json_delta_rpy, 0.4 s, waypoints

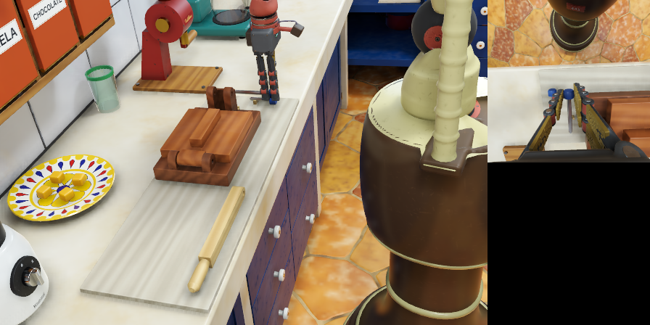R 443 19 81, -1 0 -100, -21 98 0, 22. Camera -206 1177 800, 45 -68 -58, -87 -48 -11

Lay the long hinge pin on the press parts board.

{"arm": {"position": {"x": 9.9, "y": 4.8, "z": -24.6}, "rotation": {"roll": 0.1, "pitch": -0.4, "yaw": 0.0}, "grip": 0.00}}
